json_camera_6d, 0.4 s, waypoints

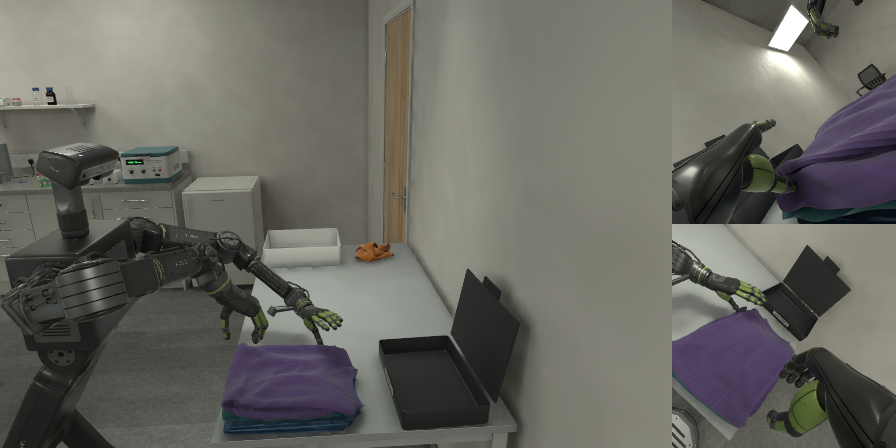R -228 266 1107, -12 95 28, 96 4 26, 48, tips 15 15 125, 21 78 126, 4 78 125, -12 79 122, -27 81 109. L -40 361 1395, 39 82 -42, -32 55 77, 96, tips 13 -26 127, 25 -135 106, 4 -142 112, -16 -136 106, -35 -119 90. Base. Camera 852, -2 -95 -30
{"right": {"position": [-0.228, 0.266, 1.107], "rotation": [-0.235, -0.303, 0.923, 0.965, 0.042, 0.260], "gripper": 0.048, "thumb": [0.015, 0.015, 0.125], "index": [0.021, 0.078, 0.126], "middle": [0.004, 0.078, 0.125], "ring": [-0.012, 0.079, 0.122], "little": [-0.027, 0.081, 0.109]}, "left": {"position": [-0.040, 0.361, 1.395], "rotation": [-0.860, 0.169, -0.481, -0.325, 0.546, 0.772], "gripper": 0.096, "thumb": [0.013, -0.026, 0.127], "index": [0.025, -0.135, 0.106], "middle": [0.004, -0.142, 0.112], "ring": [-0.016, -0.136, 0.106], "little": [-0.035, -0.119, 0.090]}, "base": [0.000, 0.000, 0.000]}

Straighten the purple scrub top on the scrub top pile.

{"right": {"position": [-0.229, 0.266, 1.107], "rotation": [-0.235, -0.303, 0.923, 0.965, 0.042, 0.260], "gripper": 0.048, "thumb": [0.014, 0.015, 0.125], "index": [0.021, 0.078, 0.126], "middle": [0.004, 0.079, 0.125], "ring": [-0.012, 0.079, 0.122], "little": [-0.028, 0.080, 0.109]}, "left": {"position": [-0.036, 0.362, 1.385], "rotation": [-0.860, 0.169, -0.481, -0.324, 0.547, 0.772], "gripper": 0.096, "thumb": [0.013, -0.026, 0.127], "index": [0.025, -0.137, 0.104], "middle": [0.004, -0.142, 0.111], "ring": [-0.016, -0.136, 0.106], "little": [-0.035, -0.119, 0.091]}, "base": [0.000, 0.000, 0.000]}
